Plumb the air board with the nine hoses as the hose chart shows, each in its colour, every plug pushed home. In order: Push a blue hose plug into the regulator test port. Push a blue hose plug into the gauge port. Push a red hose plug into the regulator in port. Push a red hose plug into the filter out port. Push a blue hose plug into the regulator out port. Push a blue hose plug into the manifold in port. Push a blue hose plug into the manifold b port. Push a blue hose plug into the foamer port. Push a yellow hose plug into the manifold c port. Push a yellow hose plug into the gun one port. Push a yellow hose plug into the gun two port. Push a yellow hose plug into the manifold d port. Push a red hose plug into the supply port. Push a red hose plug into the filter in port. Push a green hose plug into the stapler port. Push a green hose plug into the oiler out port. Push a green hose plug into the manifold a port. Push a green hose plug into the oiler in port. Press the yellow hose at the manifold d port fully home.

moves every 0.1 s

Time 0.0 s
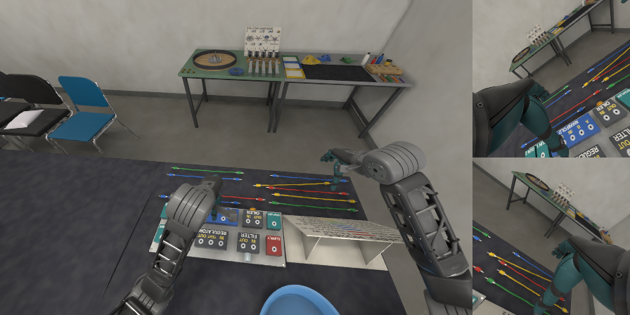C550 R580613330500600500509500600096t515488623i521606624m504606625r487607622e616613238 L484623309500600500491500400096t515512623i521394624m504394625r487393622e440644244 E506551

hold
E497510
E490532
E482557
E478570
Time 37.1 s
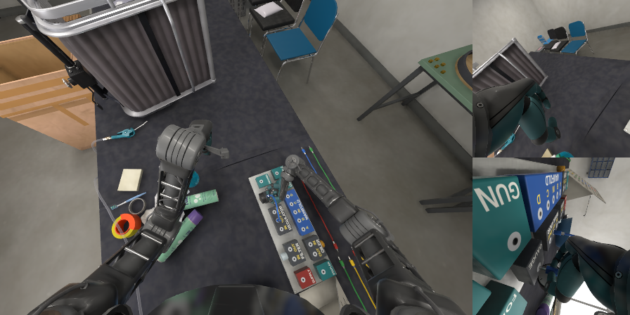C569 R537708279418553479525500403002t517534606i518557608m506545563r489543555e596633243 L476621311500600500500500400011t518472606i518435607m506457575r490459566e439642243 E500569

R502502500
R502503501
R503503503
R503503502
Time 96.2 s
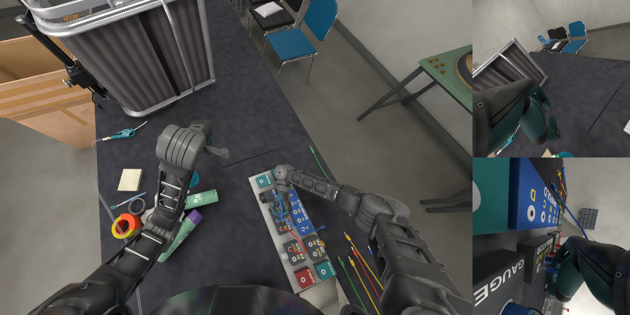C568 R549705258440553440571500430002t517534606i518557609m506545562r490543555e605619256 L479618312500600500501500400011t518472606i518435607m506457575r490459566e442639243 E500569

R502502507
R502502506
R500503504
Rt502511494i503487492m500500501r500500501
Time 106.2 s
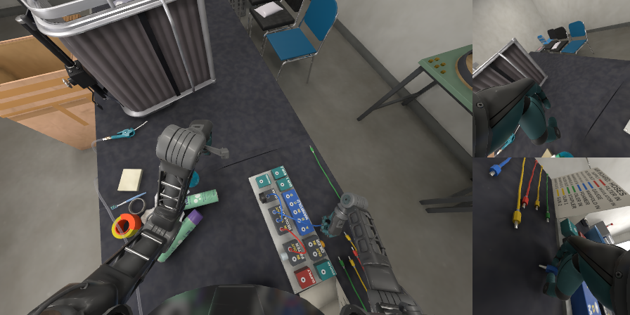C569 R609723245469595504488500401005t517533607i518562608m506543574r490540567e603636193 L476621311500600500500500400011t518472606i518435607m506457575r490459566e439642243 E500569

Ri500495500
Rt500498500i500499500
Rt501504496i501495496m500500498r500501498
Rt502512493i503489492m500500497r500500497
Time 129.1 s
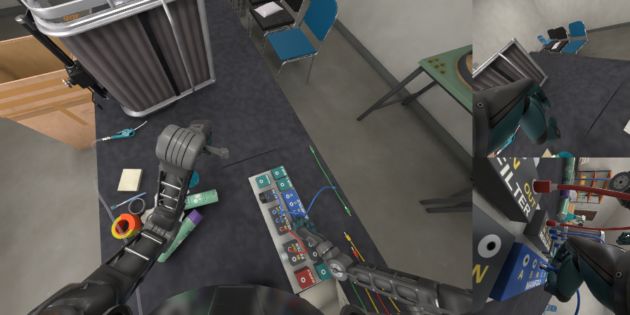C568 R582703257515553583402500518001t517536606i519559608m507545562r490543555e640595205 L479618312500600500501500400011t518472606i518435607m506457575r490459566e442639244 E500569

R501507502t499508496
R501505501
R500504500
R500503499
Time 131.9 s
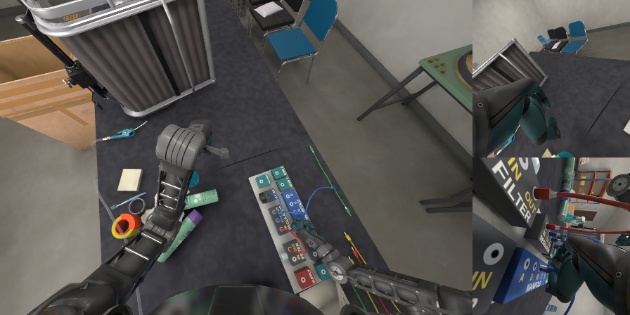C568 R581702254515553583402500518001t515535606i519558607m507545562r490544555e640595204 L479618312500600500501500400011t518472606i518435607m506457575r490459566e442639244 E500569

hold
hold
hold
hold
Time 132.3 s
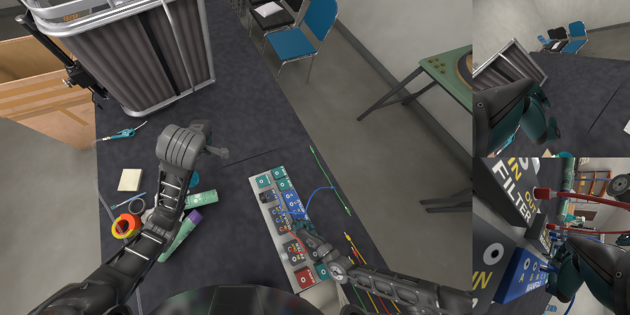C568 R581702254515553583402500518001t515535606i519558607m507545562r490544555e640595204 L479618312500600500501500400011t518472606i518435607m506457575r490459566e442639244 E500569

hold
hold
R500500503503500499500
R499501505505500499500
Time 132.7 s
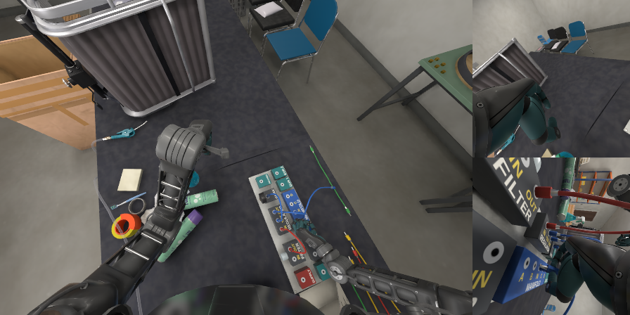C568 R581702255516551584402500518001t515535606i519558607m507545562r490544555e640595204 L479618312500600500501500400011t518472606i518435607m506457575r490459566e442639244 E500569

R498501506506500499500
R498501506506500498500
hold
hold
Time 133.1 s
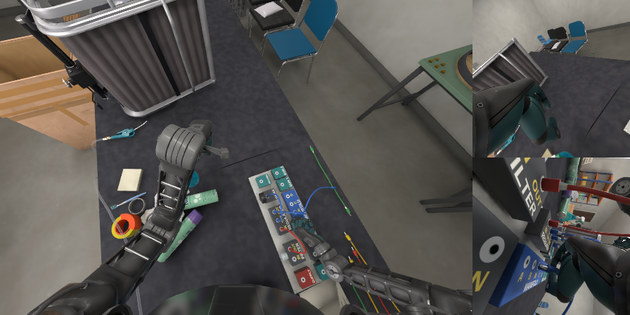C568 R581702257517546587402500518001t515535606i519558607m507545562r490544555e639598203 L479618312500600500501500400011t518472606i518435607m506457575r490459566e442639244 E500569

hold
hold
hold
hold
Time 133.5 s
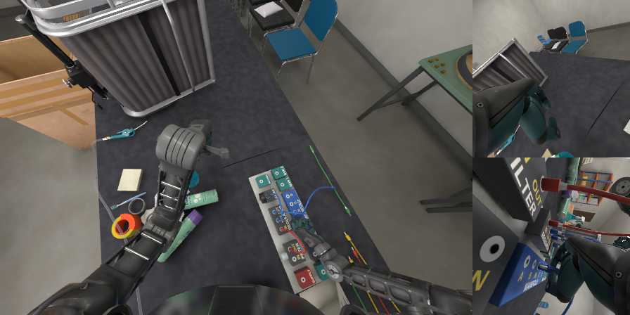C568 R581702257517546587402500518001t515535606i519558607m507545562r490544555e639598203 L479618312500600500501500400011t518472606i518435607m506457575r490459566e442639244 E500569

hold
hold
hold
hold
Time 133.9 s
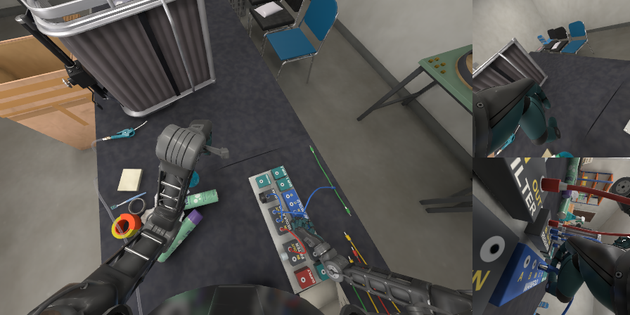C568 R581702257517546587402500518001t515535606i519558607m507545562r490544555e639598203 L479618312500600500501500400011t518472606i518435607m506457575r490459566e442639244 E500569

hold
hold
hold
hold
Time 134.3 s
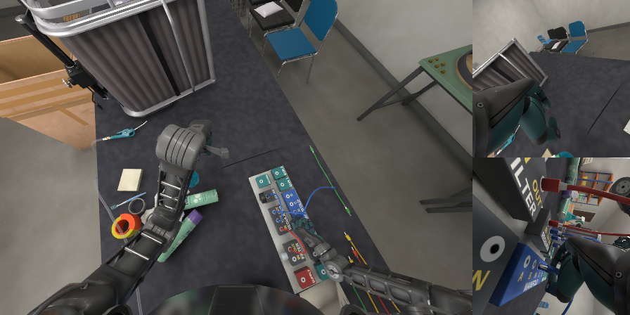C568 R581702257517546587402500518001t515535606i519558607m507545562r490544555e639598203 L479618312500600500501500400011t518472606i518435607m506457575r490459566e442639244 E500569

R500504501
R501507502
R500507502
R500505500
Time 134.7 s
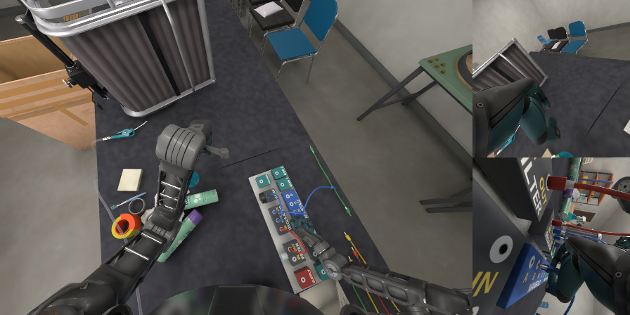C568 R581704257517546587402500519001t515535606i519558607m507545562r490544555e638600203 L479618312500600500501500400011t518472606i518435607m506457575r490459566e442639244 E500569

R500504500
R501503499
R501501498
R501500495
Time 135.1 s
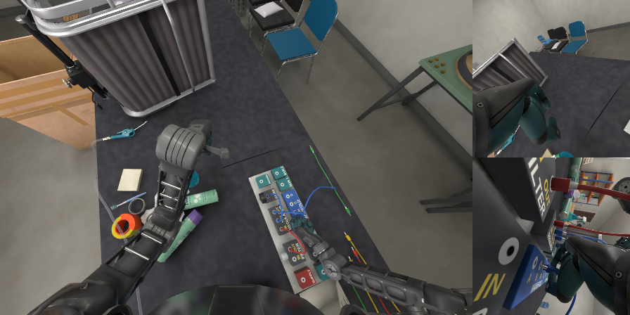C568 R581705257517546587402500518001t515535606i519558607m507545562r490544555e638601203 L479618312500600500501500400011t518472606i518435607m506457575r490459566e442639244 E500569

R502500493
R502501493
R502502495t502510495i501491495r500499501
R501503496t502512494i502489494
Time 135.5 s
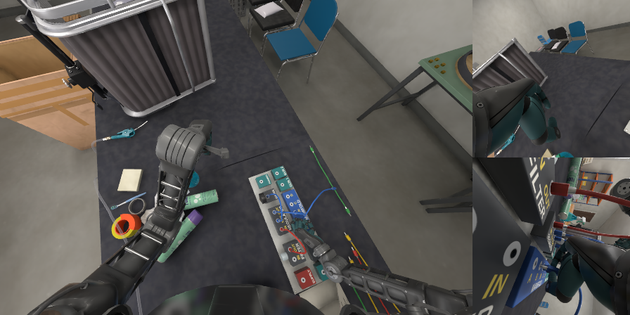C568 R581705256517545588402500519001t515535606i518559608m507545562r490543556e638601203 L479618312500600500501500400011t518472606i518435607m506457575r490459566e442639243 E500569

Rt502514493i502487493
Rt503515491i503485491
Rt503516491i502484490
Rt504517490i504483489
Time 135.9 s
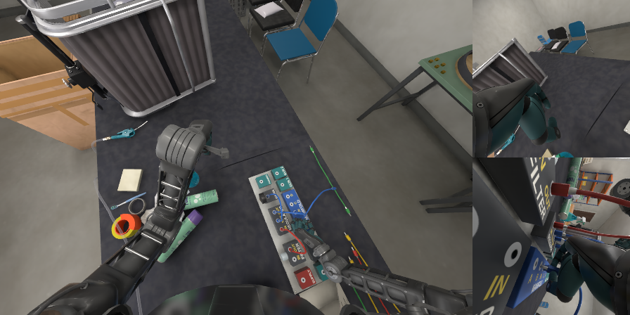C568 R581705256517545588402500519000t514537605i519559608m507545562r490543556e638601203 L479618312500600500501500400011t518472606i518435607m506457575r490459566e442639243 E500569

hold
hold
hold
hold
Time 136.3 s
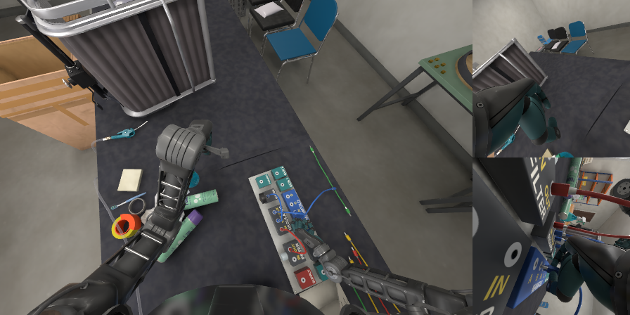C568 R581705256517545588402500519000t514537605i518559607m507545562r490543556e638601203 L479618312500600500501500400011t518472606i518435607m506457575r490459566e442639243 E500569

hold
hold
R502503497
R502503498
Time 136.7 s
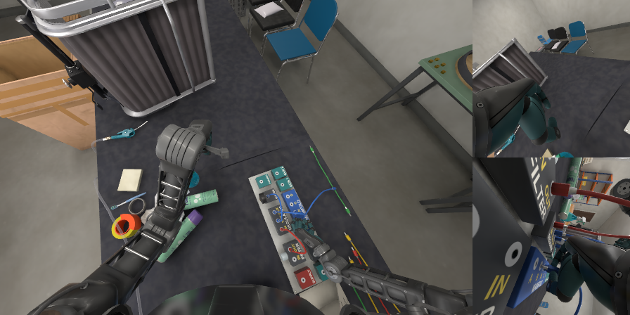C568 R581705256517545588402500519000t514537605i518559607m507545562r490543556e638601203 L479618312500600500501500400011t518472606i518435607m506457575r490459566e442639243 E500569

R501503498
R499503497
R498503496
R499503494
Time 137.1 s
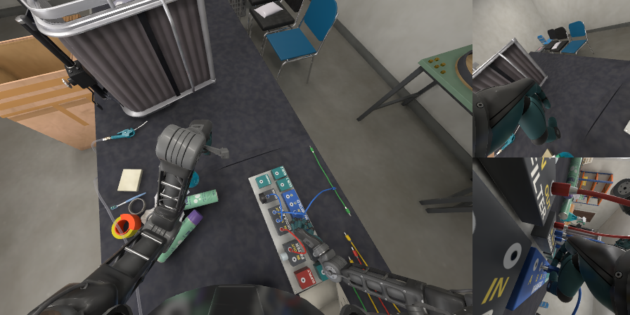C568 R581706256517545588402500519000t514537605i518559607m507545562r490543556e638601203 L479618312500600500501500400011t518472606i518435607m506457575r490459566e442639243 E500569

R501503493
R503503495
hold
R502503497
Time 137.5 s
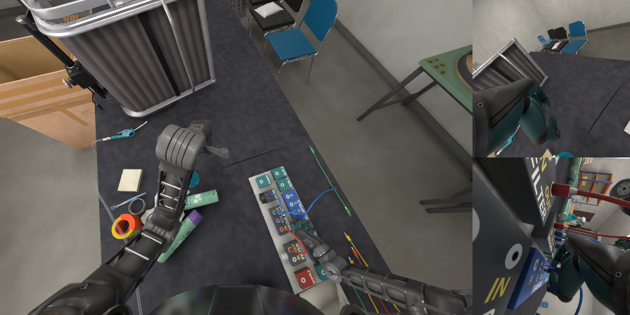C568 R581706255516545588402500519000t514537605i518559607m507545562r490543556e638601202 L479618312500600500501500400011t518472606i518435607m506457575r490459566e442639243 E500569

R501503497
hold
R500503496
hold
